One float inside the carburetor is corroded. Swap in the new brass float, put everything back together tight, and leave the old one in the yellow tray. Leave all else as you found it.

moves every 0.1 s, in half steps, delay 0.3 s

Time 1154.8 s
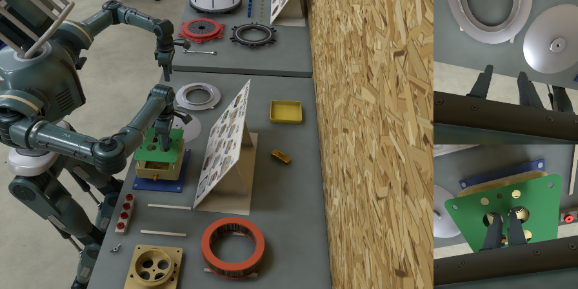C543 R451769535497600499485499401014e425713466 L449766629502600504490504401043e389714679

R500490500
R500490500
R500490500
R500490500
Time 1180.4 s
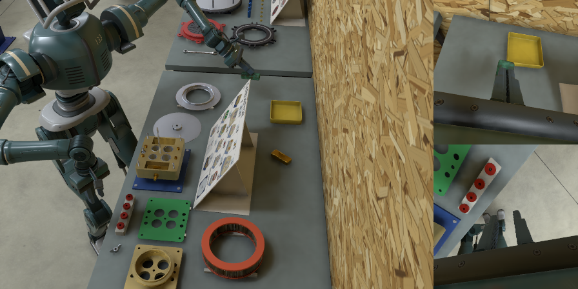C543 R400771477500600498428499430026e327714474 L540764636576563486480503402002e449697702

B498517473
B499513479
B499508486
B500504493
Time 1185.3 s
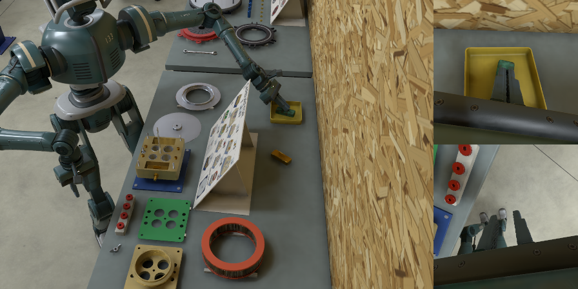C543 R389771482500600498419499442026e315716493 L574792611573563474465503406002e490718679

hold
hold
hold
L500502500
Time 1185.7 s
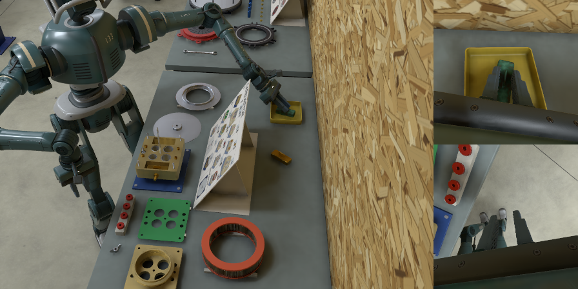C543 R389771482500600498419499442026e315716493 L574792611574563474465503406025e490718679

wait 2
L500498500
L500494500
L498484499
L498476499
L499470502
L499466502
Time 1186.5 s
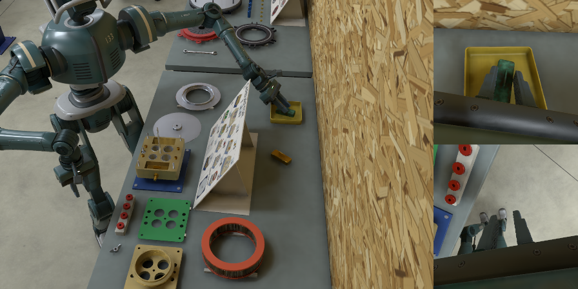C543 R389771482500600498419499442026e315716493 L574792611573563475465503406028e490718679

L495468493500504500500
L494472485500510500500
L492476471500518500500
L489482456500524500500
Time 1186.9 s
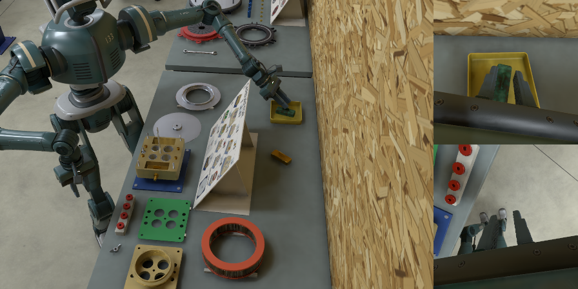C543 R389771482500600498419499442026e315716493 L574785611573563474465503406028e489715681

L488486442500532500500
L487488436500536500500
L487490439500534500500
L484492439500534500500
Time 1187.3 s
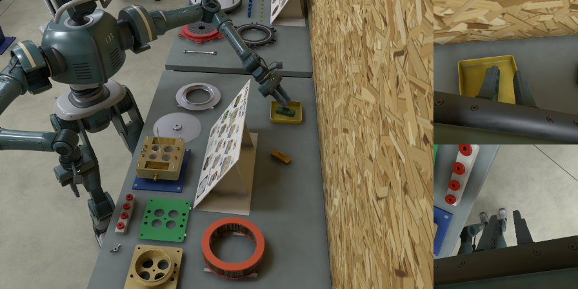C543 R389771482500600498419499442026e315716493 L571780604570563466454503411028e488714682

L485496442500530500500
L485502445500524500500
L485504448500522500500
L486506450500520500500
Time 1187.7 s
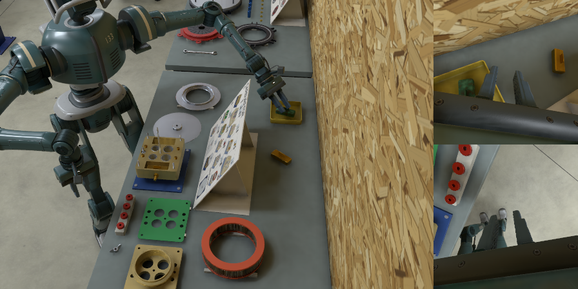C543 R389771482500600498419499442026e315716493 L567778590558563448432502427028e490717678

L486508450500518500500
L486508450500518500500
L486508450500518500500e512512469
L486508450500518500500
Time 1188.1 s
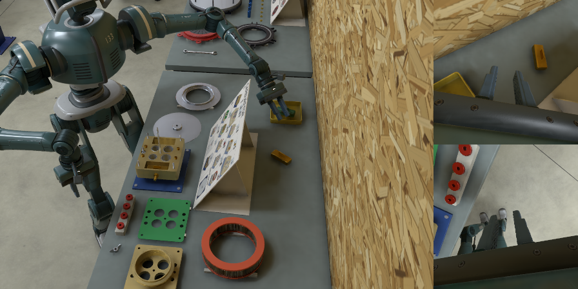C543 R389771482500600498419499442026e315716493 L563779578548563439420502439028e493721673

L486508456500516500500
L489506463500514500500
L493504474500510500500
L497504485
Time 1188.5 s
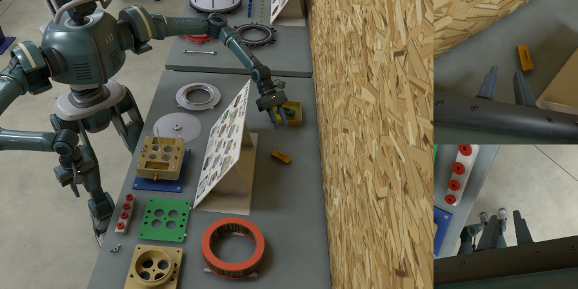C543 R389772482500600498419499442026e315716493 L559780567539563433413502451028e495724666

L498502493500502500500
hold
hold
L500500497
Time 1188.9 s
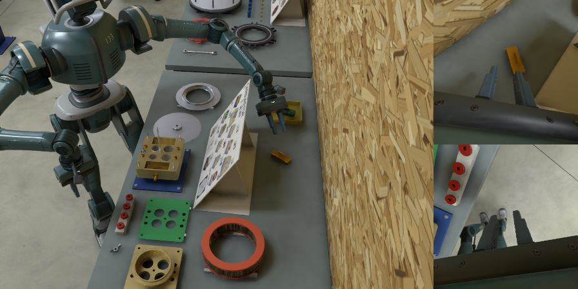C543 R389771482500600498419499442026e315716493 L557782560534563430409502458028e496727661

L501502493
L501506486
L501508480500502500500
L500510474
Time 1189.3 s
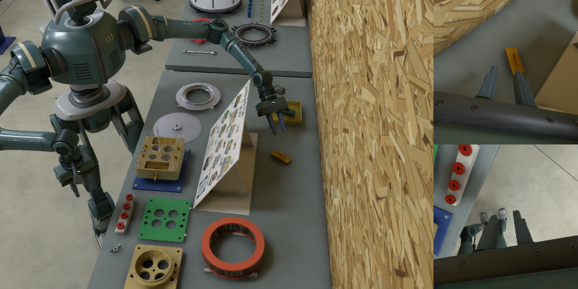C543 R389771482500600498419499442026e315716493 L557782560534563430409502458028e497727661

L501512473500502500500
L501514470500504500500
L501514470
L501514470500502500500
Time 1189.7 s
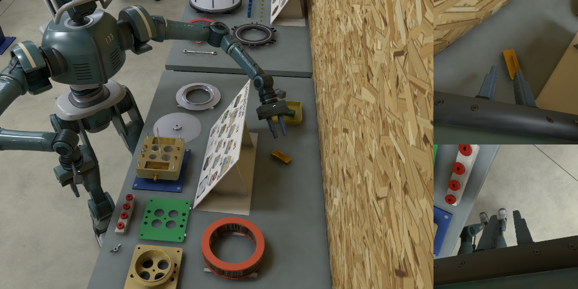C543 R389771482500600498419499442026e315716493 L557784555533563430409502459028e497730656

L501510470
L501510473500502497500
L500510477
L500508484500502500500
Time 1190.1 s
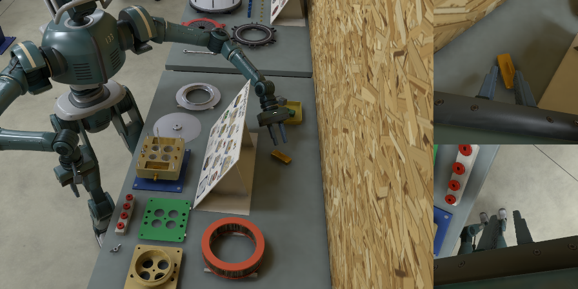C543 R389771482500600498419499442026e315716493 L557786549531563429408502461028e498732650

L500504490
hold
hold
hold
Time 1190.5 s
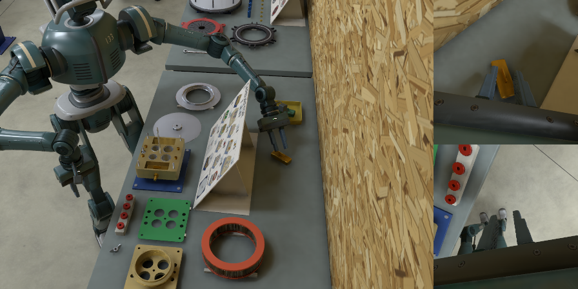C543 R389771482500600498419499442026e315716493 L557788544531563428407503463028e498734645

hold
L501502498
L502506494
L505508491
L505510491
L502512491
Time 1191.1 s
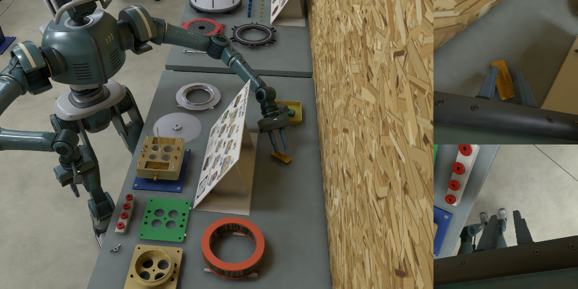C543 R389771482500600498419499442026e315716493 L557789543530563428407503463028e498735645

L501510493
L504508495
L501508498
L500508500
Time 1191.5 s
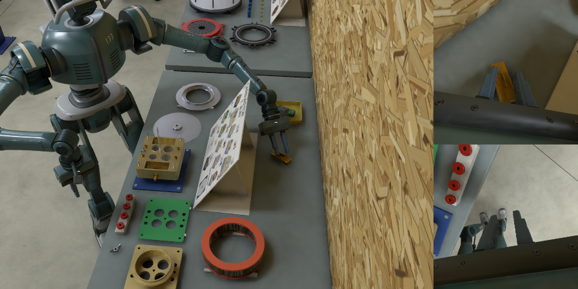C543 R389771482500600498419499442026e315716493 L558791541530563428407503463028e497736641

hold
L500502500
hold
hold
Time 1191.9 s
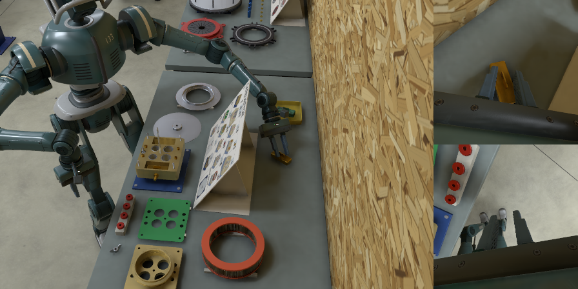C543 R389771482500600498419499442026e315716493 L558793541530563428407503463028e497738640

L500500500500500500494
hold
L500500500500500500494
hold
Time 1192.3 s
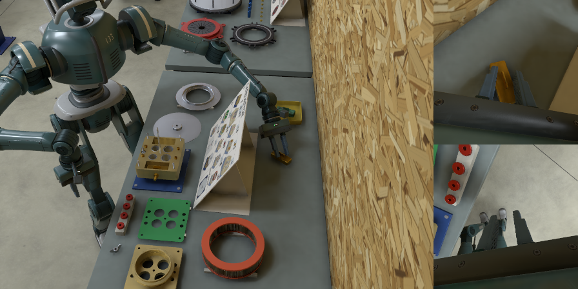C543 R389771482500600498419499442026e315716493 L558793541530563428407503463027e497738640

L502500501500500500494
hold
L500500500500500500497
hold
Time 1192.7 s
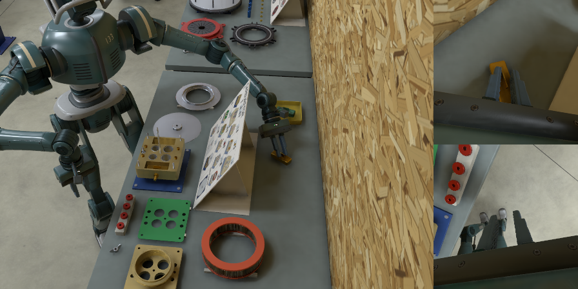C543 R389771482500600498419499442026e315716493 L558793541530563428407503463012e497738640

L500500500500500500497
hold
hold
hold
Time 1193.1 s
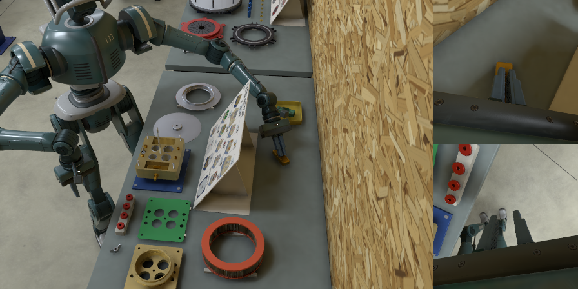C543 R389771482500600498419499442026e315716493 L558793541530563428407503463003e497738640

hold
L500496500500500500504
L500492500
L500488500
L499484504
L500482510
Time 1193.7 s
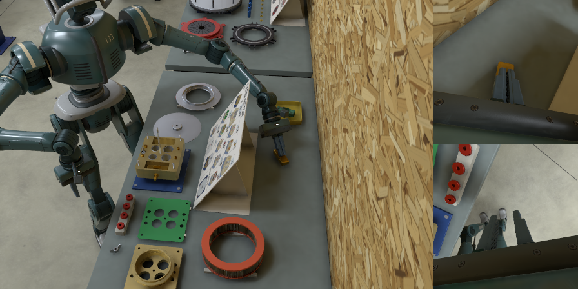C543 R389771482500600498419499442026e315716493 L558792541530563428407503463002e497738640

L499482520
L498482529500498500500
L496482537e502478540
L496484540500498500500
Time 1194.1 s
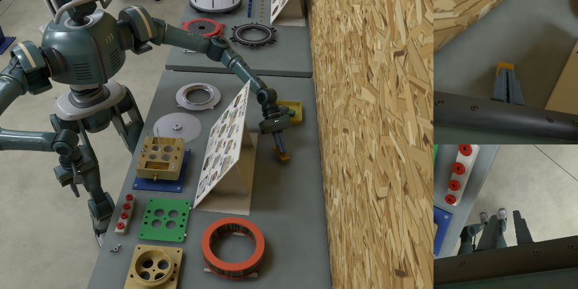C543 R389771482500600498419499442026e315716493 L558789543531563428407503463002e497736642

L496484543
L496484543500498500500
L498480544499496502500
L498482547500496500500
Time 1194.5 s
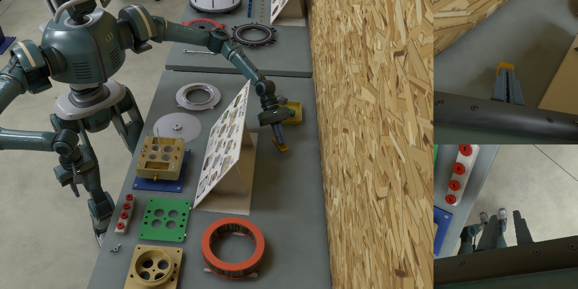C543 R389771482500600498419499442026e315715493 L557785551532563429408503461002e498732651

L499482550500492500500
L502482552500490500500
L504484557502488501500
L504484559502486501500
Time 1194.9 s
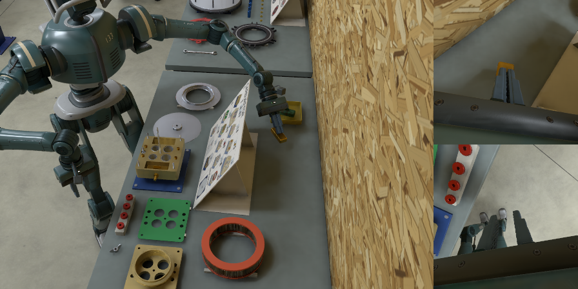C543 R389772482500600498419499442026e315715493 L557781561534563430409503458002e496727661

L504484559500486500500
L504482559500486500500
L501482557499486502500
L496484553500486500500
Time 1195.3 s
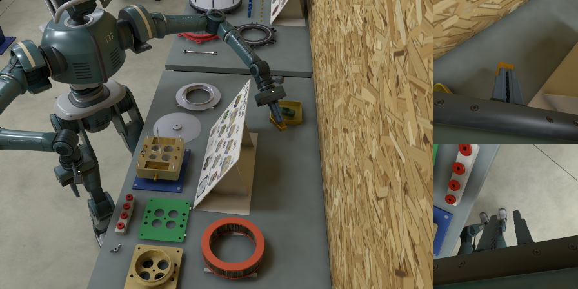C543 R389771482500600498419499442026e315715493 L559777574541563434414503449002e494721671

L490488548500486500500
L482488545500486500500
L476488543500484500500
L473488540500484500500
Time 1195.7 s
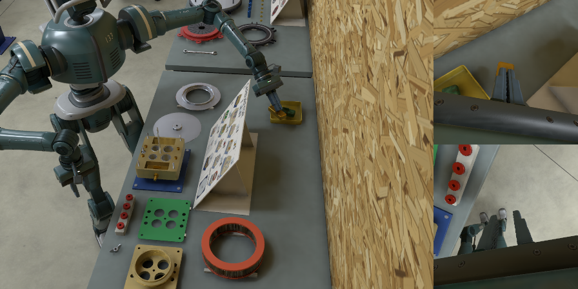C543 R389771482500600498419499442026e315715493 L559773587548563439420503440002e490715680

L473488537500486500500e474478530
L473490537499486502500
L474490536499486502500
L478490531500488500500
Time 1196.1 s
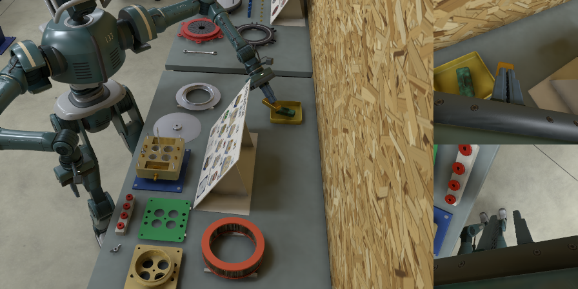C543 R389771482500600498419499442026e315715493 L554771596555563445428503431002e484708688

L484496520500492500500
L491498511500496500500
L496500505
L500500503
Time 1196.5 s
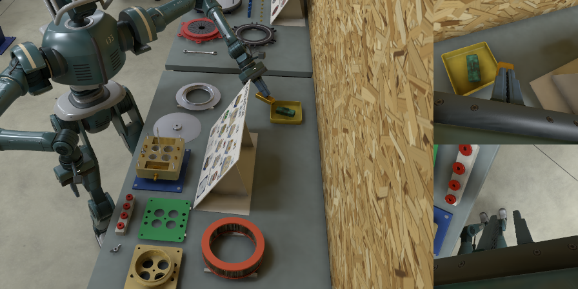C543 R389771482500600498419499442026e315716493 L549769604560563450434503425002e479703693

hold
hold
hold
B500498504
B501494510
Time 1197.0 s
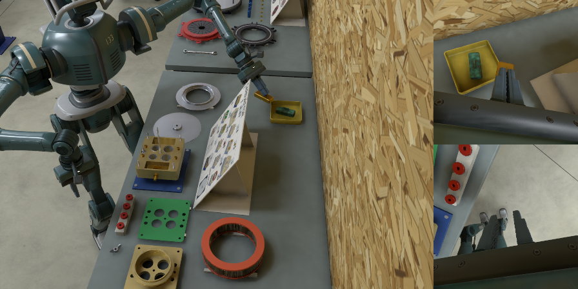C543 R389771482500600498419499442026e315716493 L548768605560563451435502424002e478702694

B501489518
B502485524
B502481531
B503477537
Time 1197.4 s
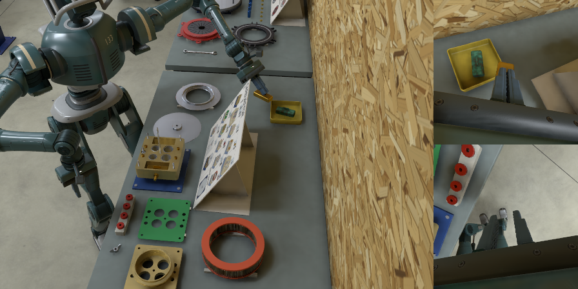C543 R391771482500600498420499440026e316716491 L548769607561563452437502423002e476702695

B504474543
B504471547
B504469551
B505467555
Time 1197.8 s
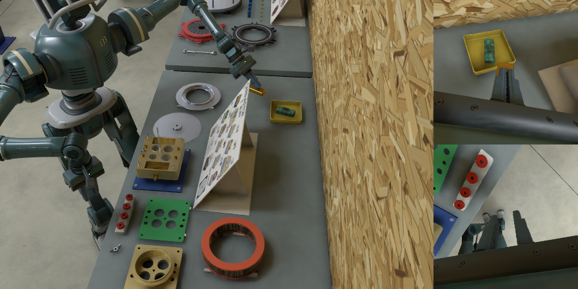C543 R398771478500600498426499432026e322716481 L541769619566563459445502416002e462702698

B506465558
B506463560
B505463560
B505464561
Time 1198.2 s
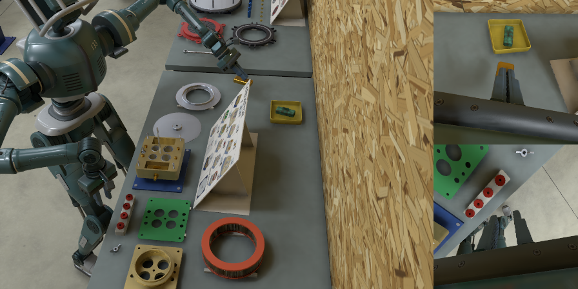C543 R410771473500600498438499421026e334716464 L528768636572563470459502409002e438702701

B506464560
B506465558
B505467555
B504469552
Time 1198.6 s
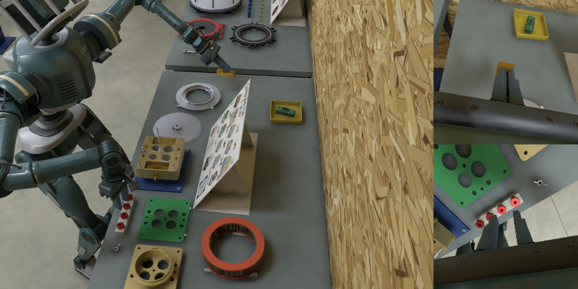C543 R425771470500600498454499411026e352716448 L510768652576563484477503403002e410702700

B504471548
L500500500 B504474543
B503477538
B502480532
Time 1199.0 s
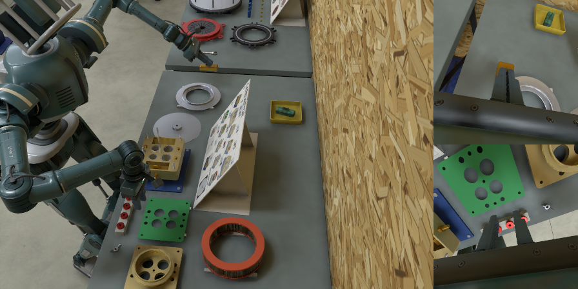C543 R438771470501600498470499405026e371716435 L492768664578563497494502400002e384702694

B502484526
B502489518
B501494511
hold
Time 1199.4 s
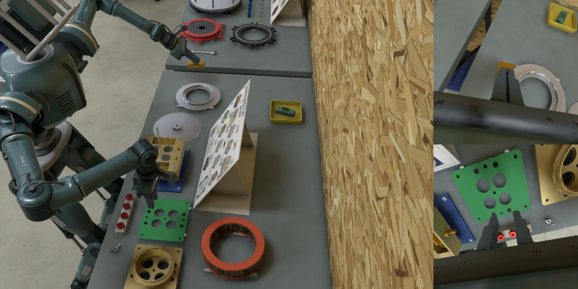C543 R447771471501600499481499402026e385716429 L479768670578563505505503400002e367702687

hold
hold
hold
hold
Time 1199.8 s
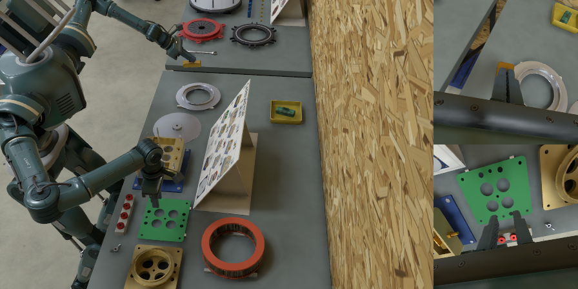C543 R450771472501600499483499401026e390716427 L476768671577563508508503400002e362702684

Re500510500 L501498490e498512500
L503498477
L507496459500502500500
L511494440
L515494424500504500500
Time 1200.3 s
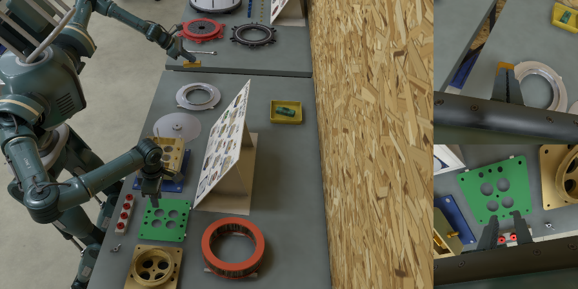C543 R450771472501600499483499401026e390717427 L476768670577563508508502400002e362703684

L516492416
L516492412500504500500
L516490414
L514490412500504500500
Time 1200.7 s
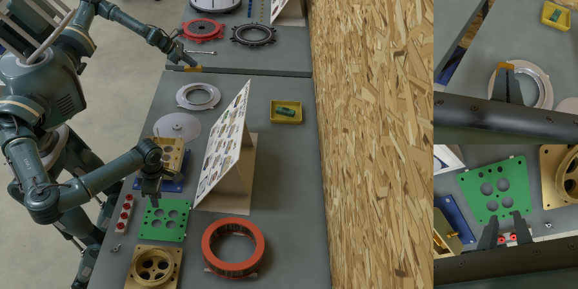C543 R449771472501600499483499401026e390718427 L478767658577563506506503400002e366707685

L509492406500504500500
L503492401500504500500
L494494400500504500500
L488494399500504500500
